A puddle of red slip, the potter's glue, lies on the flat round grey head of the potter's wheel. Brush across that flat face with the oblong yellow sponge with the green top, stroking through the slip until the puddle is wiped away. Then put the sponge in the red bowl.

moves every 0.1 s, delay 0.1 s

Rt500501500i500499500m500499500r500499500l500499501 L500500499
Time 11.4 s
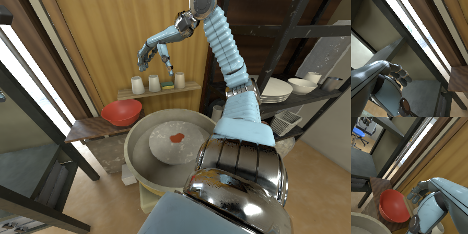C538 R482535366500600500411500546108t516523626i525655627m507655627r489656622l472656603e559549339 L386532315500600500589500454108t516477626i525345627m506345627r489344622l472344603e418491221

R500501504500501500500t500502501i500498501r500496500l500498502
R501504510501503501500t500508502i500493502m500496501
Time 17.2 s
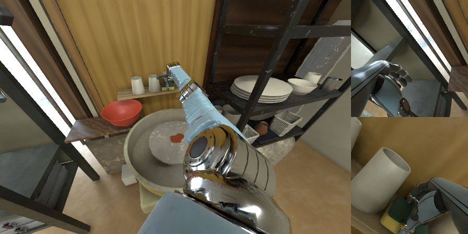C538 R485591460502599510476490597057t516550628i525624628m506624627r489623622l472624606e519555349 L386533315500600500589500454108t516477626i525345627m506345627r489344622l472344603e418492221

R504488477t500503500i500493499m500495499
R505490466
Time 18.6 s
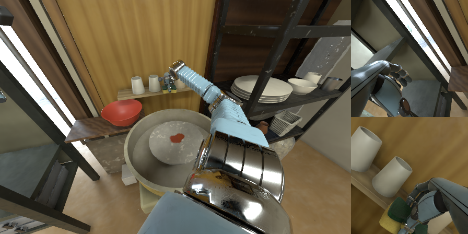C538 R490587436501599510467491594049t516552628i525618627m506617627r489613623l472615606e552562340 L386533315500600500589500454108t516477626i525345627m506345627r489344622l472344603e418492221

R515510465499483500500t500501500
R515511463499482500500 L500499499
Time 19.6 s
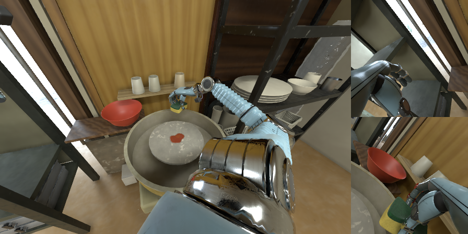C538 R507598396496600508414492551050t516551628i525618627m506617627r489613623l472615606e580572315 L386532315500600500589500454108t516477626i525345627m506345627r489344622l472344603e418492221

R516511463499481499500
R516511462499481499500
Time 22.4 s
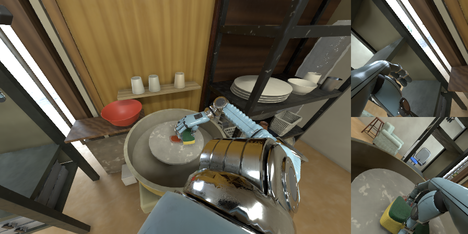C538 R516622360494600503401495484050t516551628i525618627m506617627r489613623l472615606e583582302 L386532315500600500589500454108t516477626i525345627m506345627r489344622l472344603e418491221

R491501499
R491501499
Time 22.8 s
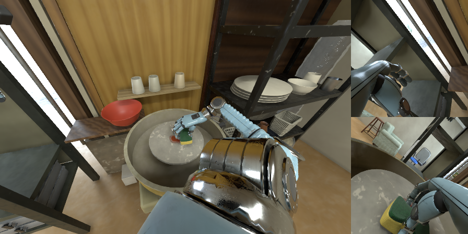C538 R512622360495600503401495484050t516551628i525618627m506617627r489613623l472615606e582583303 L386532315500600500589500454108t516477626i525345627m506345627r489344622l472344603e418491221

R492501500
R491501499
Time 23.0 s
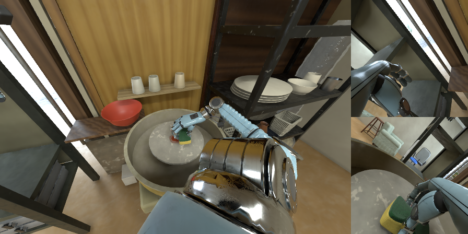C538 R511622360494600503401495484050t516551628i525618627m506617627r489613623l472615606e581583303 L386532315500600500589500454108t516477626i525345627m506345627r489344622l472344603e418491221

R491501499
R492501500
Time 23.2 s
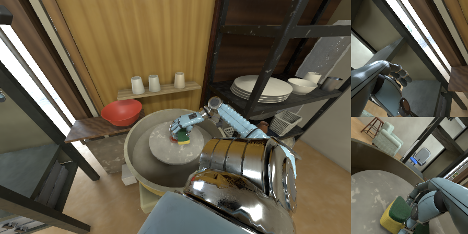C538 R509622360495600503401495484050t516551628i525618627m506617627r489613623l472615606e581584304 L386532315500600500589500454108t516477626i525345627m506345627r489344622l472344603e418491221

R492501500
R491501500
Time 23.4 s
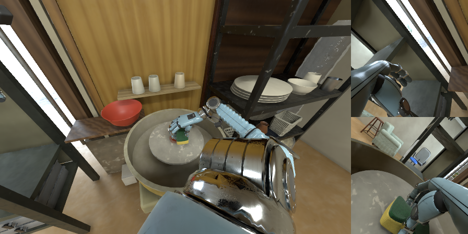C538 R507622360494600503401495484050t516551628i525618627m506617627r489613623l472615606e580584304 L386532315500600500589500454108t516477626i525345627m506345627r489344622l472344603e418491221

R491501500
R491501499
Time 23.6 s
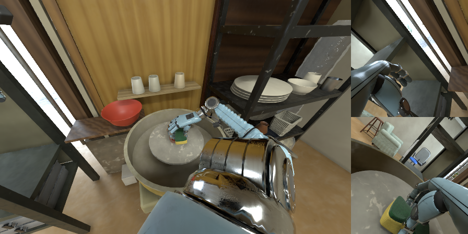C538 R505622360494600503401495484050t516551628i525618627m506617627r489613623l472615606e579584305 L386532315500600500589500454108t516477626i525345627m506345627r489344622l472344603e418491221

R492501499
R492501500
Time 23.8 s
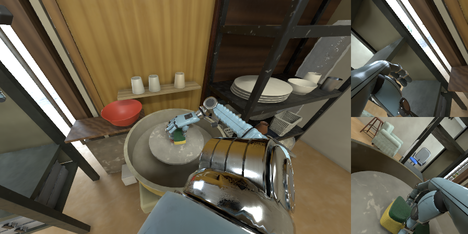C538 R504622360494600503401495484050t516551628i525618627m506617627r489613623l472615606e579585305 L386532315500600500589500454108t516477626i525345627m506345627r489344622l472344603e418491221

R491501500
R491501500
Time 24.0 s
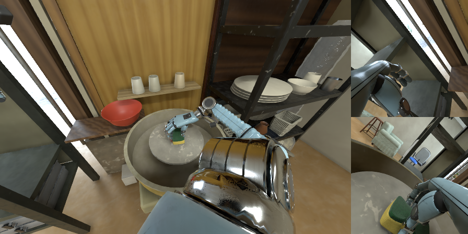C538 R502622360494600503401495484050t516551628i525618627m506617627r489613623l472615606e578585306 L386532315500600500589500454108t516477626i525345627m506345627r489344622l472344603e418491221

R492501499
R492501499
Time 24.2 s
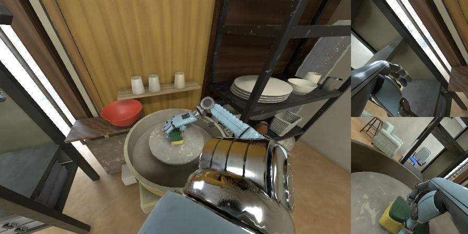C538 R500622360495600503401495484050t516551628i525618627m506617627r489613623l472615606e577585307 L386532315500600500589500454108t516477626i525345627m506345627r489344622l472344603e418491221

R491501499
R491501500
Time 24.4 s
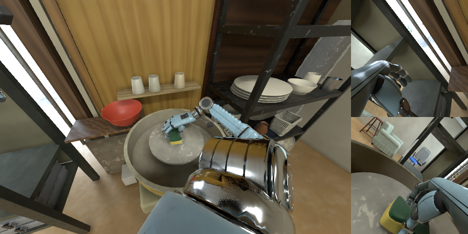C538 R498622360494600503401495484050t516551628i525618627m506617627r489613623l472615606e577585307 L386532315500600500589500454108t516477626i525345627m506345627r489344622l472344603e418491221

R493501500
R494501500
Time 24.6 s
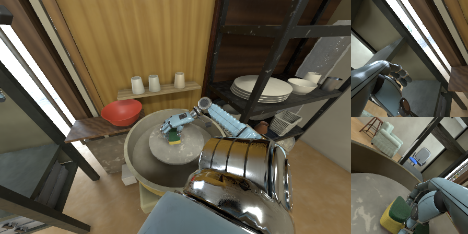C538 R497622360494600503401495484050t516551628i525618627m506617627r489613623l472615606e576586308 L386532315500600500589500454108t516477626i525345627m506345627r489344622l472344603e418491221

R494501500
R494501500
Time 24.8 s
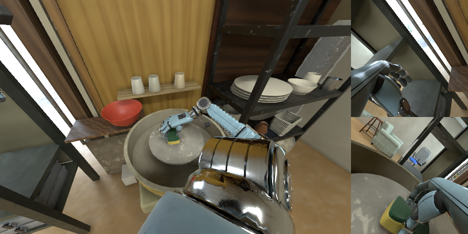C538 R496622360494600503401495484050t516551628i525618627m506617627r489613623l472615606e576586309 L386532315500600500589500454108t516477626i525345627m506345627r489344622l472344603e418491221

R495501499
R495501499
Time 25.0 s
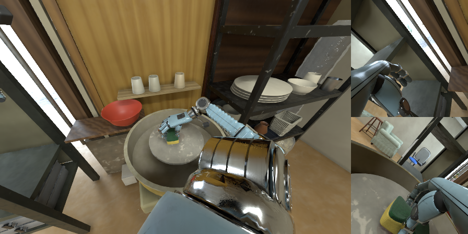C538 R495622360494600503401495484050t516551628i525618627m506617627r489613623l472615606e575586309 L386532315500600500589500454108t516477626i525345627m506345627r489344622l472344603e418491221

R495501499
R495501500
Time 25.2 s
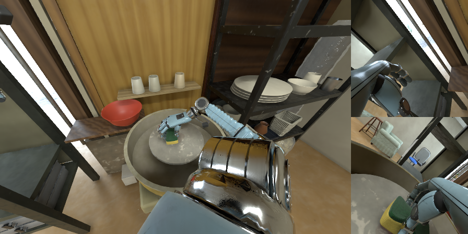C538 R494622360494600503401495484050t516551628i525618627m506617627r489613623l472615606e575586309 L386532315500600500589500454108t516477626i525345627m506345627r489344622l472344603e418491221

R495501500
R496501499
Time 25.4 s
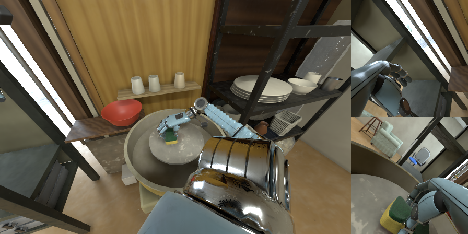C538 R493622360494600503401495484050t516551628i525618627m506617627r489613623l472615606e574586310 L386532315500600500589500454108t516477626i525345627m506345627r489344622l472344603e418491221

R496501499
R496501500
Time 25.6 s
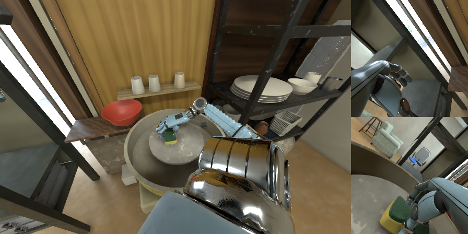C538 R492622360494600503401495484050t516551628i525618627m506617627r489613623l472615606e574586310 L386532315500600500589500454108t516477626i525345627m506345627r489344622l472344603e418491221

R502501500
R509501500
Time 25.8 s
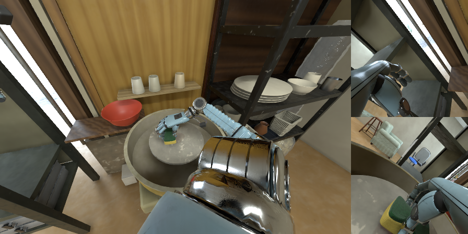C538 R492622360494600503401495484050t516551628i525618627m506617627r489613623l472615606e574586310 L386532315500600500589500454108t516477626i525345627m506345627r489344622l472344603e418491221

R520501500
R529501499t500503500i499498500
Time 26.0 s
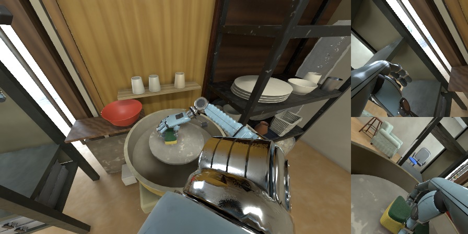C538 R495622360494600503401495484051t516551628i525618627m506617627r489613623l472615606e576586309 L386532315500600500589500454108t516477626i525345627m506345627r489344622l472344603e418491221

R533501499
R534502500i500497500
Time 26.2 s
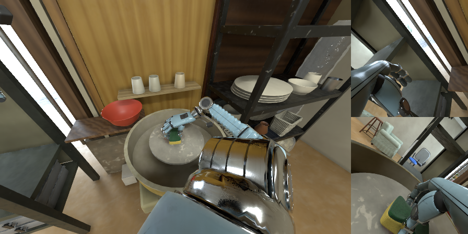C538 R502622360494600504401494484050t516551628i525618627m506617627r489613623l472615606e578585306 L386532315500600500589500454108t516477626i525345627m506345627r489344622l472344603e418491221

R533502500
R531502499
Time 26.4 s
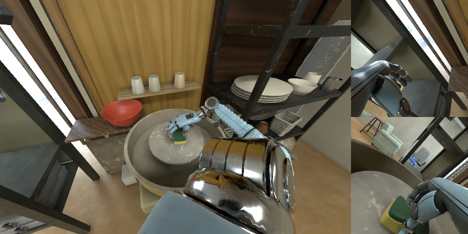C538 R509622360494600503401494484050t516551628i525618627m506617627r489613623l472615606e580584303 L386532315500600500589500454108t516477626i525345627m506345627r489344622l472344603e418491221

R524502499t500501500i500498500
R516501500
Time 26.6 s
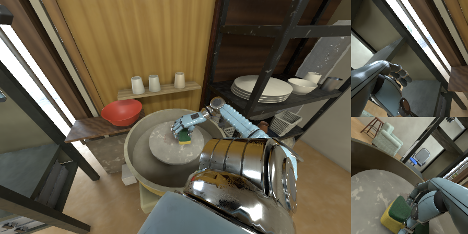C538 R514622360494600504401494484050t517551628i525618627m506617627r489613623l472615606e582584302 L386532315500600500589500454108t516477626i525345627m506345627r489344622l472344603e418491221

R508501500
hold
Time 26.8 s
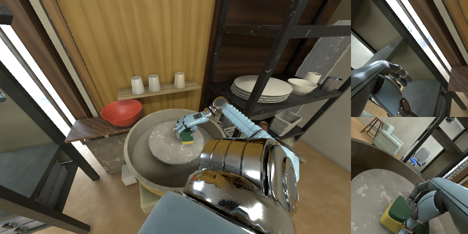C538 R516622360494600503401494484050t517551628i525618627m506617627r489613623l472615606e582583301 L386532315500600500589500454108t516477626i525345627m506345627r489344622l472344603e418491221

hold
R497502499
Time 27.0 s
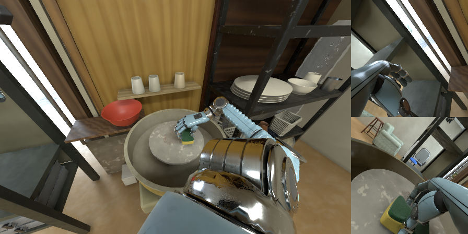C538 R516622360494600503401495484050t517551628i525618627m506617627r489613623l472615606e583583301 L386532315500600500589500454108t516477626i525345627m506345627r489344622l472344603e418491221

R490502499e499499502
R481501499
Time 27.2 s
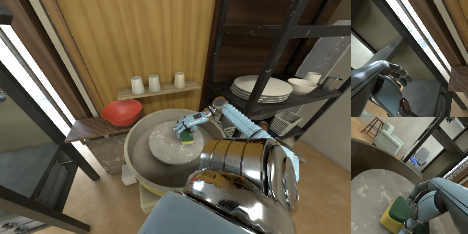C538 R514622360494600503401495484050t517551628i525618627m506617627r489613623l472615606e582583302 L386532315500600500589500454108t516477626i525345627m506345627r489344622l472344603e418491221

R472501498
R468501498t499503500
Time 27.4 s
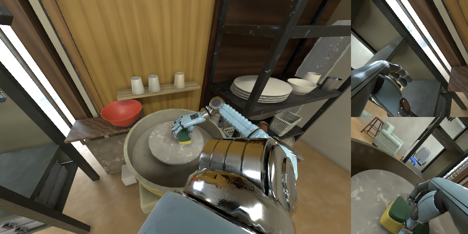C539 R507622361494600503402495482051t517550628i525618627m506617627r489613623l472615606e580583306 L385532315500600500589500455108t516477626i525345627m506345627r489344622l472344603e419491221

R467500498 L500500500
R469501498 L500500500
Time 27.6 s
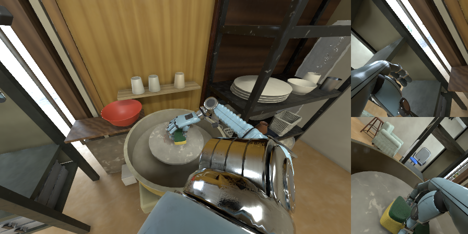C538 R502622360495600503401495484050t516551628i525618627m506617627r489613623l472615606e578585306 L386532315500600500589500454108t516477626i525345627m506345627r489344622l472344603e418492221

R473501498
R479501499
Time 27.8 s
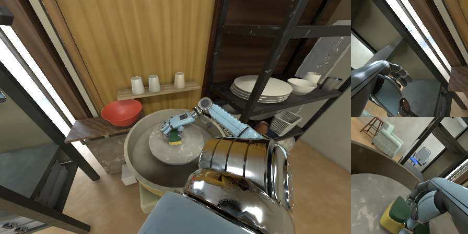C538 R496623359495600503401495484050t516551628i525618627m506617627r489613623l472615606e576586308 L386532315500600500589500454108t516477626i525345627m506345627r489344622l472344603e418492221

R485501499
R489501500t500502500
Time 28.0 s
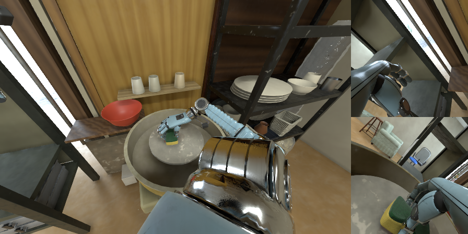C538 R492623359495600503401495484050t516551628i525618627m506617627r489613623l472615606e575586309 L386532315500600500589500454108t516477626i525345627m506345627r489344622l472344603e418492221

R492501500
R493501500
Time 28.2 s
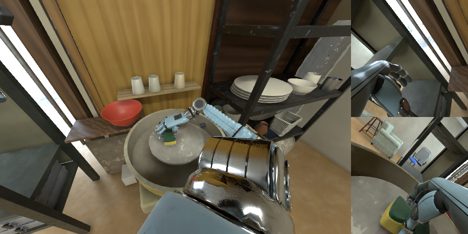C538 R491623359495600503401495484050t516551628i525618627m506617627r489613623l472615606e574587310 L386532315500600500589500454108t516477626i525345627m506345627r489344622l472344603e418492221

R493501500
R493501500
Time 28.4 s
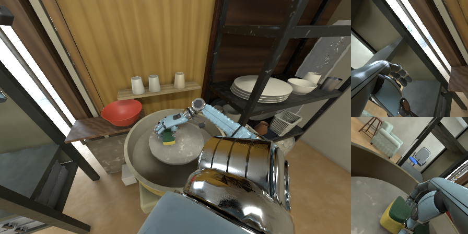C538 R489623360494600503401495484050t516551628i525618627m506617627r489613623l472615606e573587311 L386532315500600500589500454108t516477626i525345627m506345627r489344622l472344603e418492221

R493501500
R494501499
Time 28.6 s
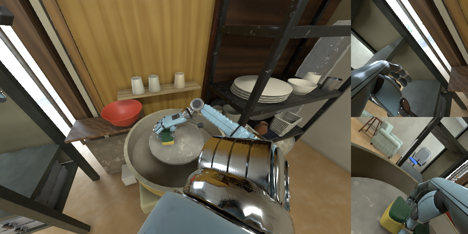C538 R488623360494600503401495484050t516551628i525618627m506617627r489613623l472615606e572587311 L386532315500600500589500454108t516477626i525345627m506345627r489344622l472344603e418492221

R494501499
R493501500
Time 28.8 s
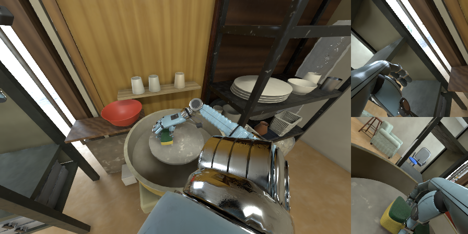C538 R486622359494600503401495484050t516551628i525618627m506617627r489613623l472615606e572587312 L386532315500600500589500454108t516477626i525345627m506345627r489344622l472344603e418492221

R493501500
R494501500
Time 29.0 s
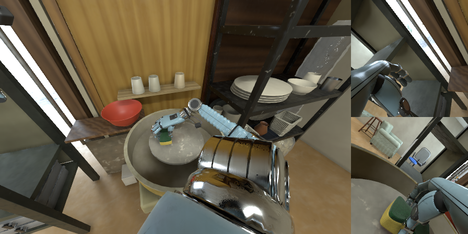C538 R485622360494600503401495484050t516551628i525618627m506617627r489613623l472615606e571587312 L386532315500600500589500454108t516477626i525345627m506345627r489344622l472344603e418492221

R494501500
R493501500
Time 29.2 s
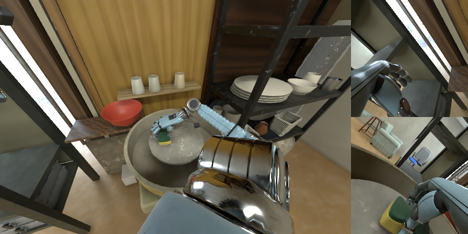C538 R484622360494600503401495484050t516551628i525618627m506617627r489613623l472615606e571587313 L386532315500600500589500454108t516477626i525345627m506345627r489344622l472344603e418492221

R493501500
R493501500
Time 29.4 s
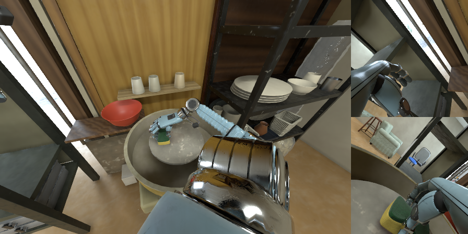C538 R482622360494600503401495484050t516551628i525618627m506617627r489613623l472615606e570588314 L386532315500600500589500454108t516477626i525345627m506345627r489344622l472344603e418492221

R494501499
R494501499
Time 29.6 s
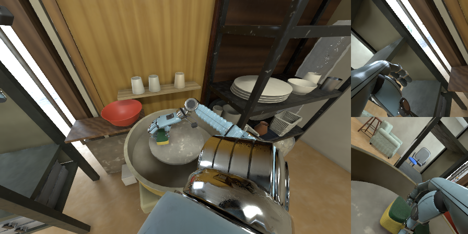C538 R481622360494600503401495484050t516551628i525618627m506617627r489613623l472615606e569588314 L386532315500600500589500454108t516477626i525345627m506345627r489344622l472344603e418492221

R493501500
R493501500
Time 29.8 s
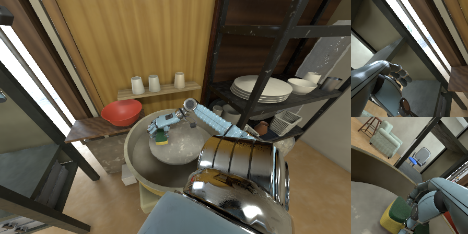C538 R479622360494600503401495484050t516551628i525618627m506617627r489613623l472615606e568588315 L386532315500600500589500454108t516477626i525345627m506345627r489344622l472344603e418492221

R494501500
R494501500
